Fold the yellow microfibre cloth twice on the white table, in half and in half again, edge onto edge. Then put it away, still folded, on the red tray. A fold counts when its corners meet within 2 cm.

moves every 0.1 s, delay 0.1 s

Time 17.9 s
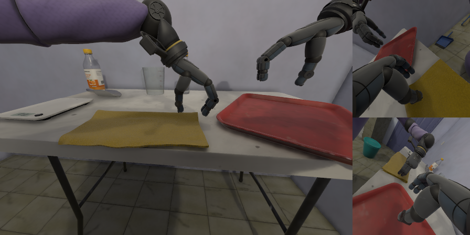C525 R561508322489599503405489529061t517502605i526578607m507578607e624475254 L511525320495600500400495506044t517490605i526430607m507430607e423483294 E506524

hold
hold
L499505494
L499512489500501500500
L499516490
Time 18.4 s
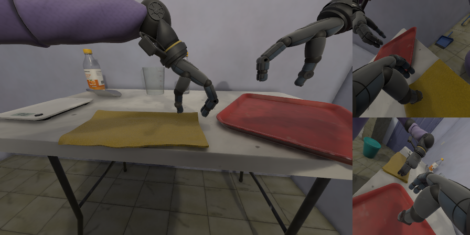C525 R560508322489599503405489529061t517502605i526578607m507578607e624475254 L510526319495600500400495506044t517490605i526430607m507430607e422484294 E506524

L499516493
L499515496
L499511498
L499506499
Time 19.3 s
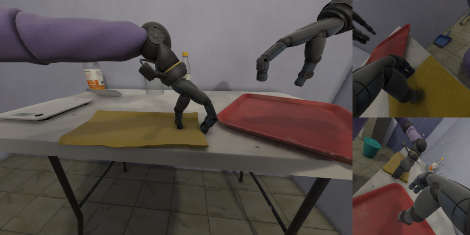C525 R560508322489599503405489529061t517502605i526578607m507578607e624475254 L510535316495600500400495507044t517490606i526430607m507430607e421489293 E506524

L497501499i500505500m500505500
L496501499t500495500i500505500m500505500
Li500505500m500505500
L497501499t500495500i500505500m500505500
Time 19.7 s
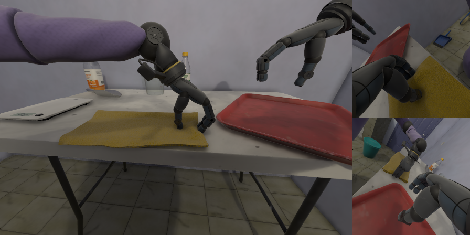C525 R560508322489599503405489529061t517502605i526578607m507578607e624475254 L509535316494600501400494507035t517487606i526436607m507436607e421489293 E506524

L497501499i500505500m500505500
L497501499t500495500i500505500m500505500
L497501499t500495500i500505500m500505500
L497501499t500495500i500505500m500505500
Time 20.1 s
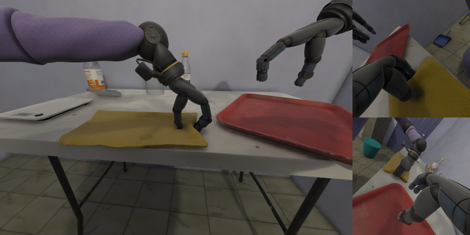C525 R560508322489599503405489529061t517502605i526578607m507578607e624475254 L509535316494600501400494507026t517484606i526442607m507442607e420489293 E506524

L497501499t500494500i500505500m500505500
L497501499t500494500i500505500m500505500
L497501499t500493500i500506500m500506500
L497502499t500493500i500506500m500506500
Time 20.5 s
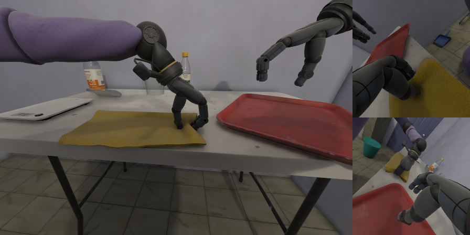C525 R560508322489599503405489529061t517502605i526578607m507578607e624475254 L508534316494600501400494507016t517480606i526448607m507448607e419489292 E506524

L497502499t500492500i500506500m500506500
L497502499t500497499i500506499m500506499
L497501499i500507499m500507499
L498501499t500490497i500505497m500504498
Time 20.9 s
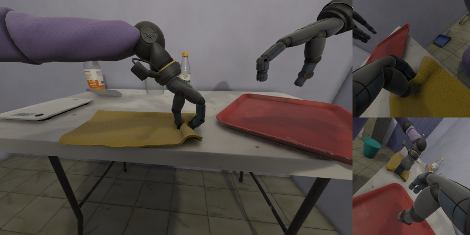C525 R560508322489599503405489529061t517502605i526578607m507578607e624476254 L507534317494600501400494507008t517477607i526453608m507453608e418489292 E506524

L498499499t502477493i500512493m500507496e500498500
L498496499t503466487i500518488m500510494
L495489499500500497500t504464484i500520487m500512494
L490480500500500495500
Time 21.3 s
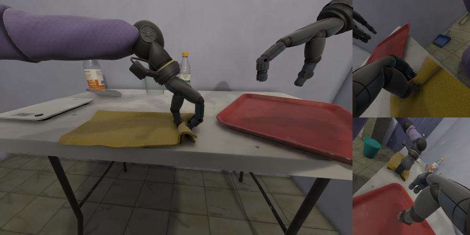C525 R560508322489599503405489529061t517502605i526578607m507578607e624475254 L506534317494600501400494507004t517475606i526455607m507455607e418488292 E506524

L485471501500500493500
L484468500500501492500t504466484i500521486
L490479499m500513493
Lt504466484i500522486
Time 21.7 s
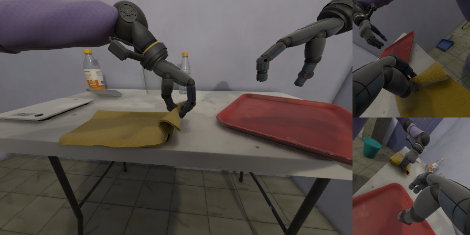C525 R560508322489599503405489529061t517502605i526578607m507578607e624475254 L501523317504600501400504507003t517473606i526454607m507454607e410486290 E506524

L500498499
hold
hold
hold
L484487501499500494500
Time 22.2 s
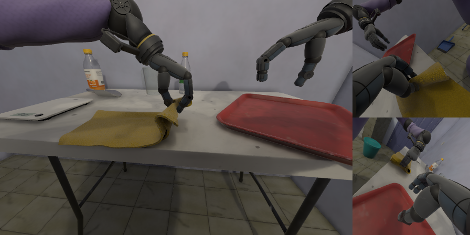C525 R560508322489599503405489529061t517502605i526578607m507578607e624475254 L500522317505600500400505507003t517473606i526454607m507454607e409486290 E506524

L469476502499500489500e467501486
L458475502499500486500e460502480
L455480502499500486500t504466484
L452490502499500486500
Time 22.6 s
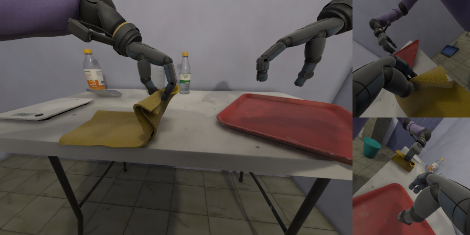C525 R560508322489599503405489529061t517502605i526578607m507578607e624475254 L490514318519598499402519507003t517473606i526454607m507454607e397486284 E506524

L451499502498500486500
L453510502499500488500i500523485m500514492
L457520502499500490500
L462527502499500492500e486513480
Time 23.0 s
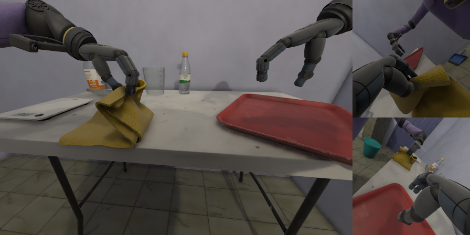C525 R560508322489599503405489529061t517502605i526578607m507578607e624476254 L469513319538592498408538507003t517472606i526454608m507454608e382492271 E506524

L467530502500500494500e491511485
L474527501500501496500
L482521500m500515492
L491511499
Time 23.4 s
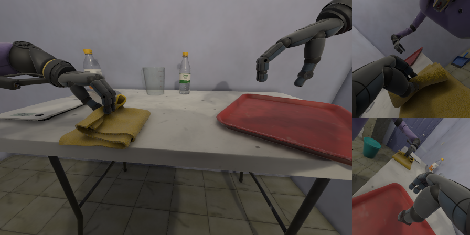C525 R560508322489599503405489529061t517502605i526578607m507578607e624476254 L455526320547588497412547506003t517472606i526453608m507453608e377497263 E506524

L497502499
hold
hold
hold
hold
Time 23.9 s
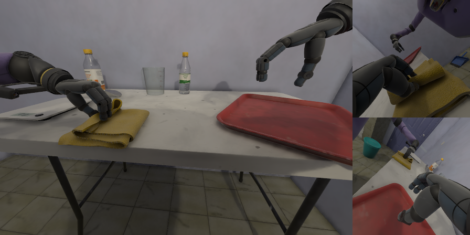C525 R560508322489599503405489529061t517502605i526578607m507578607e624476254 L452529320547588497412547507003t517472606i526453608m507453608e376498262 E506524

L501498499
L502498499
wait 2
L500499499
hold
R490499499500499500500e495498506 L500498499500500502500t503471487i500520488m500512494
